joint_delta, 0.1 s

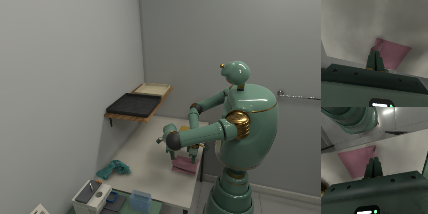R joints 68 -8 -99 94 94 -102 135, 275 124 116, 1 4 -100, -3 100 4, 2. L joints 85 28 -108 98 107 -87 -80, 414 127 117, -9 5 -99, 3 -100 -5, 2. Torso joints 391. Base. Camera 109 1150 1010, 31 -85 -43, -94 -33 -3

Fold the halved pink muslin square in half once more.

R480546498540454531484502 L491458492466498492518500 B500500500
